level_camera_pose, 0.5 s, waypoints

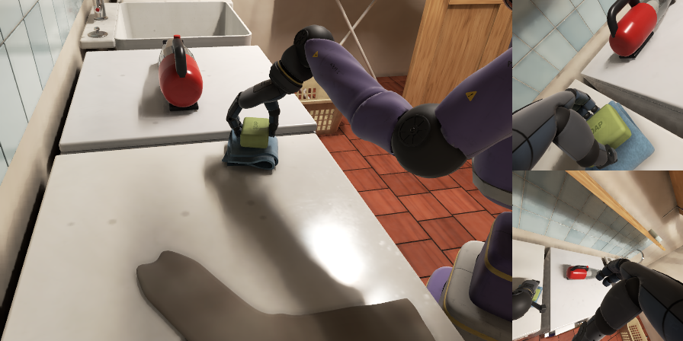R 157 -26 813, 0 100 0, -85 0 53, 83, tips 17 -11 104, 26 92 107, 7 92 107. L 11 396 735, 0 100 1, 100 0 -6, 48, tips 17 -6 106, 26 -70 107, 7 -70 107. Camera 452, 2 56 83, 100 -4 0
R539493453500600500415500553083t500500500i500500500m500500500 L503599434500600501600500494048t500500500i500500500m500500500

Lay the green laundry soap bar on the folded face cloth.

L503603434500600501600500494033t502467494i500522494m500512498
